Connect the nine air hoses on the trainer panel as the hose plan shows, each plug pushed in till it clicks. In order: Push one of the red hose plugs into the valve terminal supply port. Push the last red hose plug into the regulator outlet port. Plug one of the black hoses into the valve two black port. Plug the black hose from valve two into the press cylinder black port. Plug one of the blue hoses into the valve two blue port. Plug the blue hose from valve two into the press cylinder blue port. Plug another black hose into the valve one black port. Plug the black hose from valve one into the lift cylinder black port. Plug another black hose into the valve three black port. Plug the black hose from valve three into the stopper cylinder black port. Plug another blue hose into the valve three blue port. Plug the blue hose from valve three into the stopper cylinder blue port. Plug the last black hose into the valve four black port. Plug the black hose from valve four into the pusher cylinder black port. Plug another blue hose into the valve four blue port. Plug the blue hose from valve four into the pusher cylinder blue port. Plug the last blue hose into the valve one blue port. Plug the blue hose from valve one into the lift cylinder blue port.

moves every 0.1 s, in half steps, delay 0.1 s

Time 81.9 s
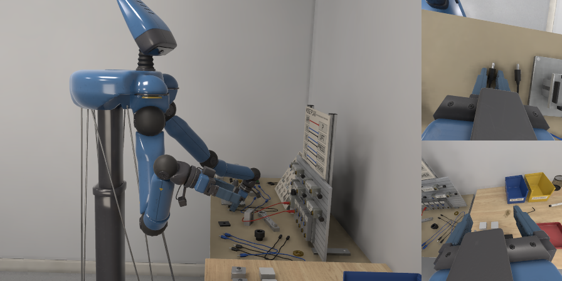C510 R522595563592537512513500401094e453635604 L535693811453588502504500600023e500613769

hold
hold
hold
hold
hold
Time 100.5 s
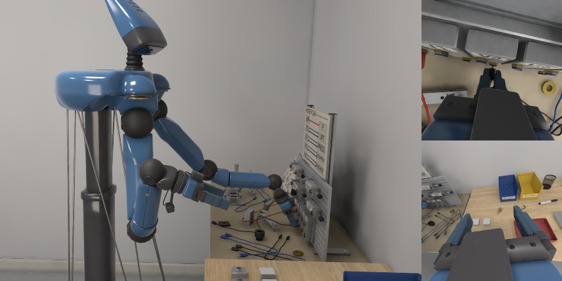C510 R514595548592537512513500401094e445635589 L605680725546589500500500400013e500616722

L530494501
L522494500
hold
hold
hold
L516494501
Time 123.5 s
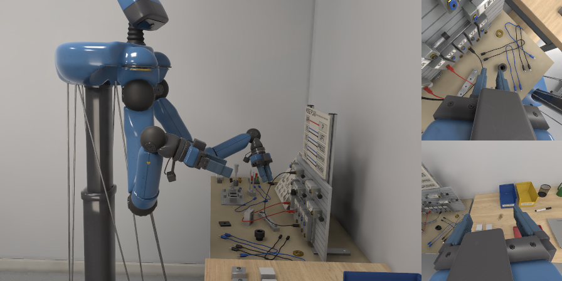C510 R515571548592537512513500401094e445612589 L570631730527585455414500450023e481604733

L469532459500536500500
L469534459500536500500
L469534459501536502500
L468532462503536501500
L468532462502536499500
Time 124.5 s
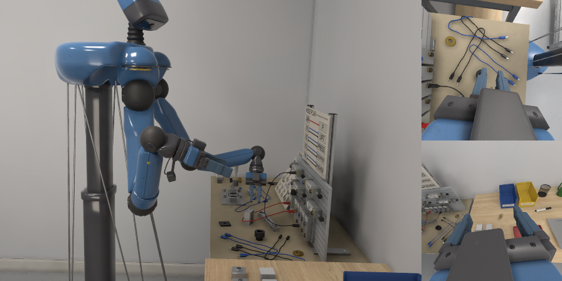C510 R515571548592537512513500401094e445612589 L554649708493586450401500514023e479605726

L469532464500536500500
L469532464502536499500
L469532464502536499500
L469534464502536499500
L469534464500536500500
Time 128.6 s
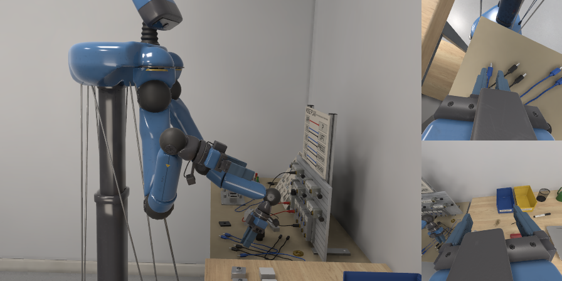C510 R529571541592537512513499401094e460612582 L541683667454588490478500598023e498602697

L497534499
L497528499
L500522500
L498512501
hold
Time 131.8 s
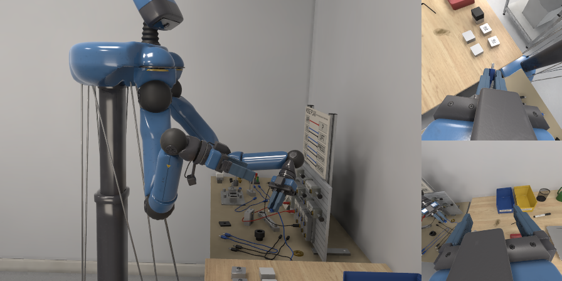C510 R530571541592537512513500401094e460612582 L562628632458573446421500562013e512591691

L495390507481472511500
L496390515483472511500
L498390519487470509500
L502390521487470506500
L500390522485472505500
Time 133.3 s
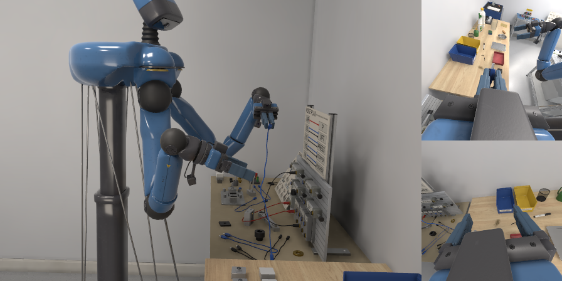C510 R530571541592537512513500401094e460612582 L557549644509541409400500490013e512594703

L498410514488466497500
L497422512488468497500
L492442511489476496500
L485464510495486498500
L478484509497494499500
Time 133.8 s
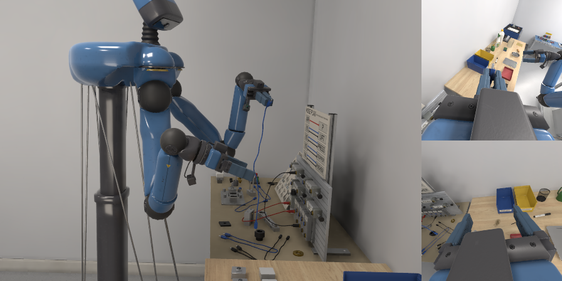C510 R530571541592537512513500401094e460612582 L555528648536531412407500462013e518588702

L477496507
L481500507
L487500504
hold
hold
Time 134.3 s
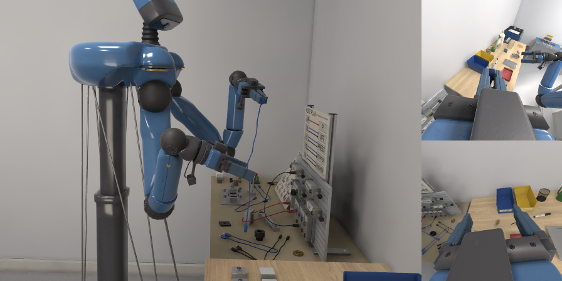C510 R530571541592537512513500401094e460612582 L551528649536530412408500462013e517589703

hold
hold
hold
hold
hold
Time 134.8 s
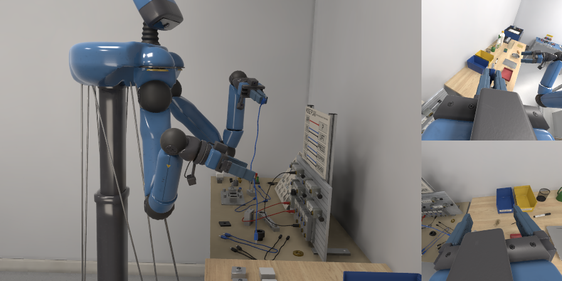C510 R530571541592537512513500401094e460612582 L551528649536531412408500462013e517589703

hold
hold
hold
hold
hold
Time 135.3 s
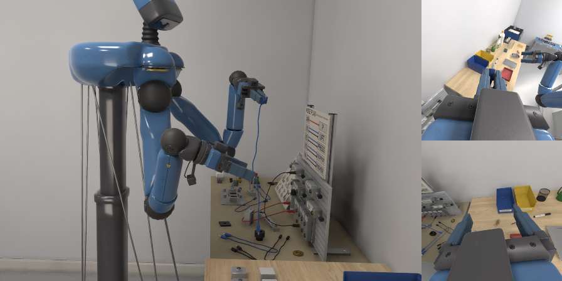C510 R530571541592537512513500401094e460612582 L551528649536531412408500462013e517589703

hold
hold
hold
hold
hold
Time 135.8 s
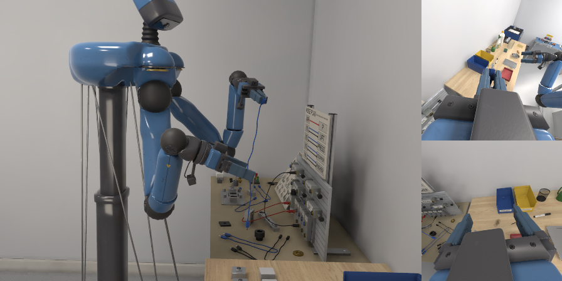C510 R530571541592537512513500401094e460612582 L551528649536531412408500462013e517589703

hold
hold
hold
hold
hold
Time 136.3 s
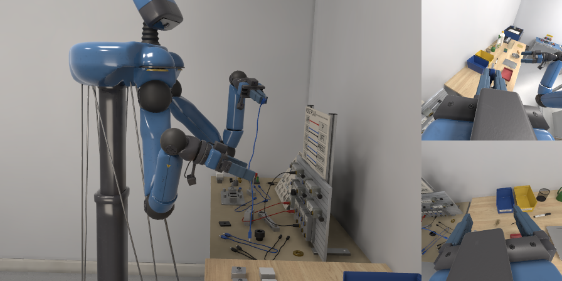C510 R530571541592537512513500401094e460612582 L551528649536531412408500462013e517589703

L499498512
L500498527
L500500540
L499500552
L499500556500496500500
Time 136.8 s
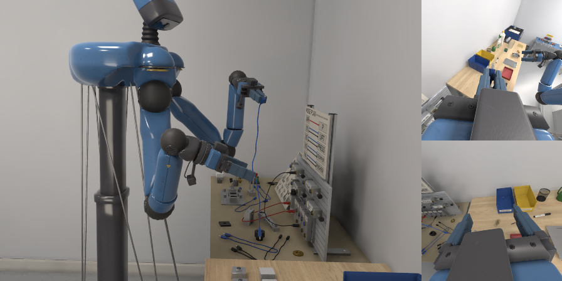C510 R530571541592537512513500401094e460612582 L551528657536530412408500462013e518589710

L500500555500492500500
L502500555500488500500
L503500556500486500500
L503500565500484500500
L501498580500484500500
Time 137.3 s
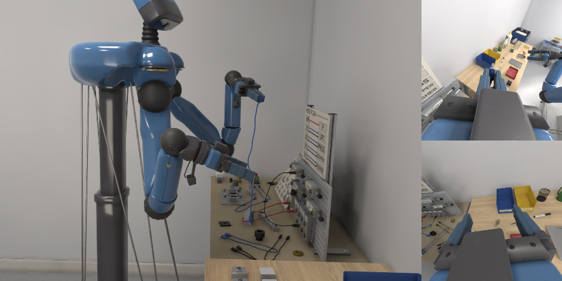C510 R530571541592537512513500401094e460612582 L551528672545530416412500453013e517589719

L503498597501484502500
L504500607500482500500
L503500610500484500500
L501500611500484500500
L502498608500484500500
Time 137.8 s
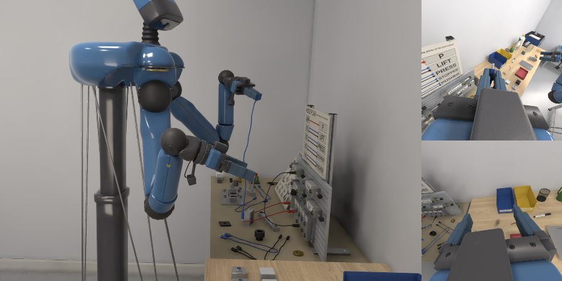C510 R530571541592537512513500401094e460612582 L552528700558531424420500439013e512589739

L502498608500484500500
L503500610502482499500
L503500610502482499500
L503500610500484500500
L503500610500484500500
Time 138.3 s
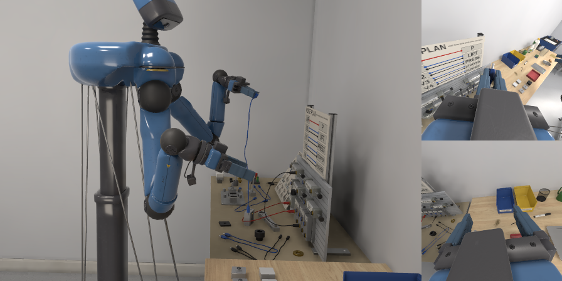C510 R530571541592537512513500401094e460612582 L552528731569531435431500427013e501588757

L503500610500482500500
L501500611500482500500
L502498608500482500500
L502498608500482500500
L501500602501482502500
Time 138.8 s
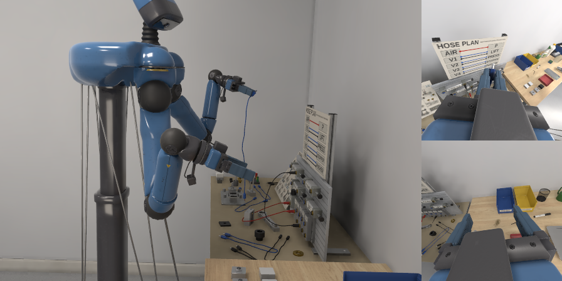C510 R530571541592537512513500401094e460612582 L552528765579530447445500417013e490584770

L500502596501482502500
L501508589500484500500
L501518580500486500500
L500542560502490499500
L499568543502492499500
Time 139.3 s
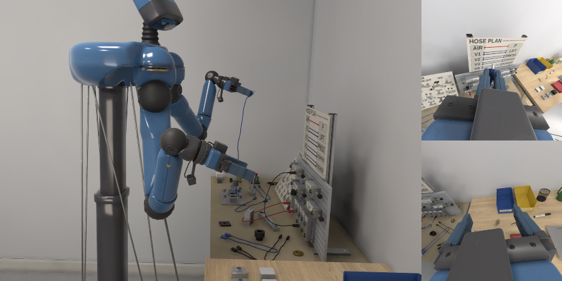C510 R530571541592537512513500401094e460612582 L552533788586531458456500410013e484583775

L498584532500496500500
L496590524
L493584512
L489574505
L487562500
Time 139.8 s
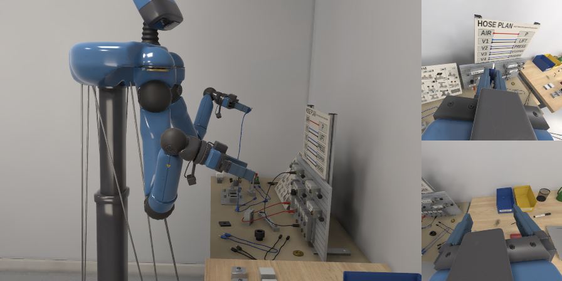C510 R530571541592537512513500401094e460612582 L550556793586531460458500409013e477594765

L489550496
L494528496
hold
hold
hold
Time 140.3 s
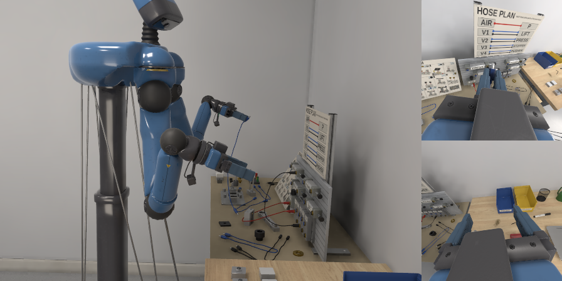C510 R530571541592537512513500401094e460612582 L549563793586531460458500409013e475598761

hold
hold
hold
hold
hold
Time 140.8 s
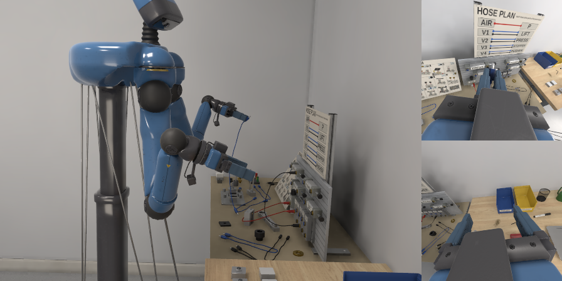C510 R530571541592537512513500401094e460612582 L549562793586531460458500409013e475598761

L498500496
L493502477
L487502455
L485500443
L483498437
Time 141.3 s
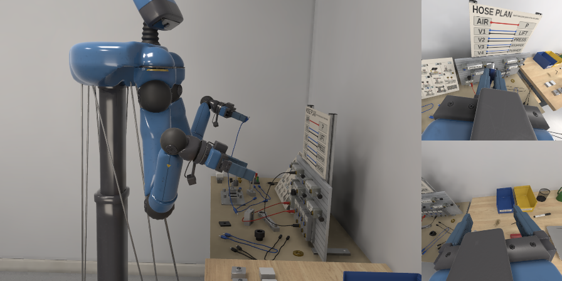C510 R530571541592537512513499401094e460612582 L547563787586531460458500409013e474600758

L483498433
L484500432
L487500433
L492502435
L498514436
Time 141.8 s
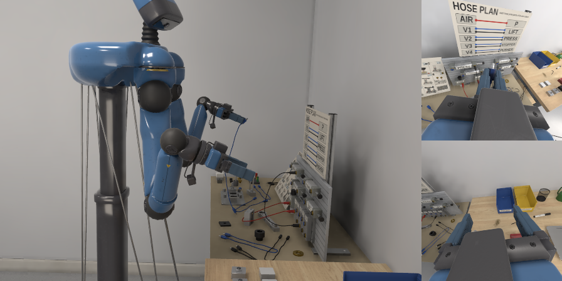C510 R530571541592537512513500401094e460612582 L543563768586531460458500409013e471606747

L502532437
L503556438
L507574441501500502500
L517582443504496507500
L528582448507490514500
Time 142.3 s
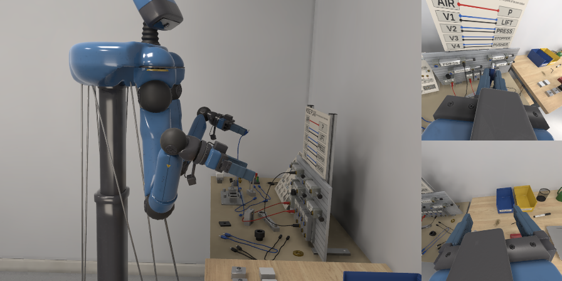C510 R530571541592537512513500401094e460612582 L545577751586532461458500409013e464613728

L542578459510484524500
L554572469510482529500
L561570475510480530500
L564570480510480530500
L564568480509480531500
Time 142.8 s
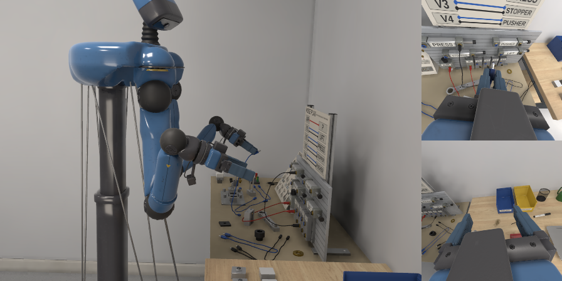C510 R530571541592537512513500401094e460612582 L560600740579558479475500403013e461614717

L564566480507480532500
L563564478506480530500
L563566478506480530500
L564570480503480530500
L565576482502482526500
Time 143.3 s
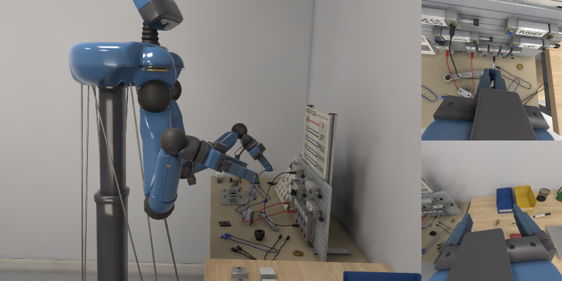C510 R530571541592537512513500401094e460612582 L576617735563578495491500400013e471613718

L561582488500486518500
L555588495501492511500
L553592503499496503500
L548588508
L537572507500500496500
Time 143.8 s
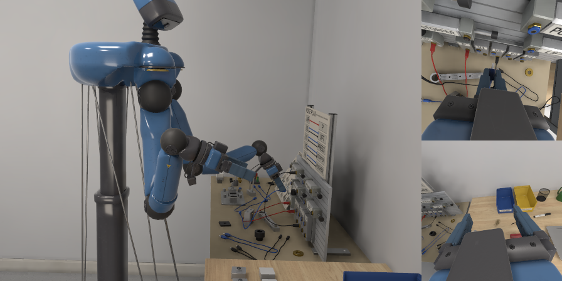C510 R530571541592537512513500401094e460612582 L592642733553585500500500400013e483610718

L527548505
L513524505
L504506503
hold
hold
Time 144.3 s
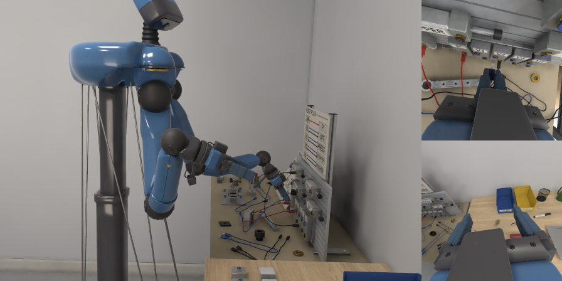C510 R530571541592537512513500401094e460612582 L597651734555584500499500400013e486609718

hold
hold
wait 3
L503498501
hold
L500500500
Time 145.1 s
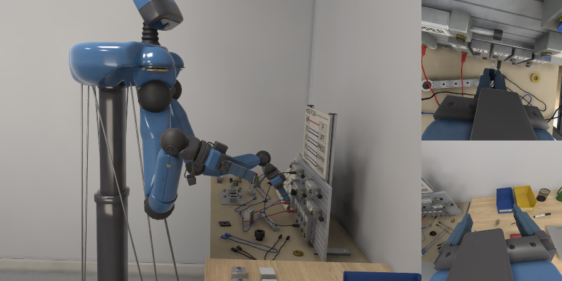C510 R530571541592537512513500401094e460612582 L597651734555584500500500400013e486609718

hold
hold
hold
L503518496499500503500
L508540494499500507500
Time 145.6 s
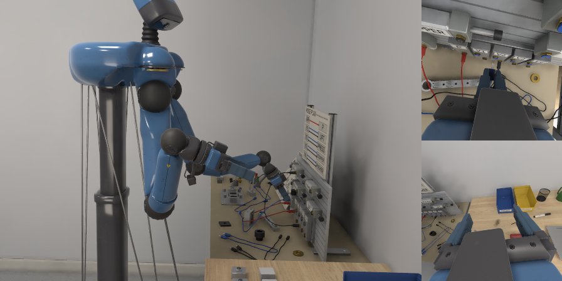C510 R530571541592537512513500401094e460612582 L597653734554584500500500400013e487608718

L512556492500498509500
L513564491500498509500
L518554491501500506500
L522538494500500504500
L521518497
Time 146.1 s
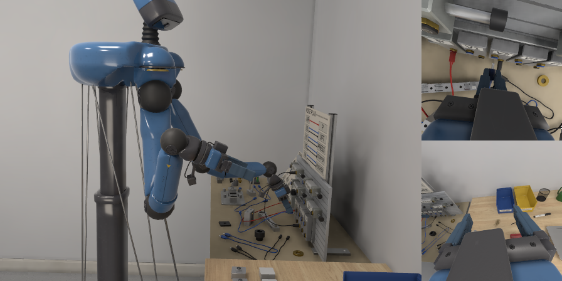C510 R530571541592537512513500401094e460612582 L601667732548588500500500400013e493606719

L517504498
L513500500
L513498500
hold
hold
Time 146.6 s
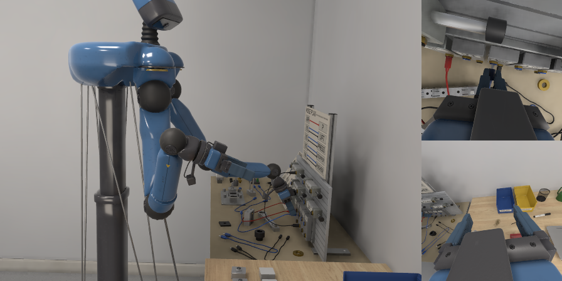C510 R529571541592537512513500401094e460612582 L605668731547588500500500400013e500602719

hold
L512498501
L518496500
L521496501
L522496500
